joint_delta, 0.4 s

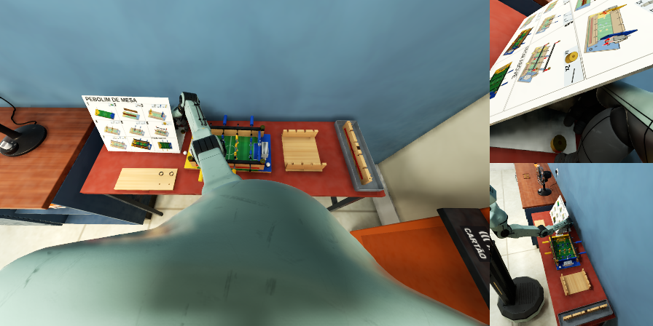R joints -33 50 37 27 -61 -49, 661 491 47, 0 0 -100, 28 96 0, 43, tips 19 25 149, 31 87 150, 8 87 150, -13 48 79. Torso joints 666. Base. Head 10 62. Camera 93 11 807, 46 8 -88, 17 -99 0

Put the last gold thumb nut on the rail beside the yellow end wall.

R497510440513546475499t500500500i500500500m500500500r500500500 B500500500 E500500
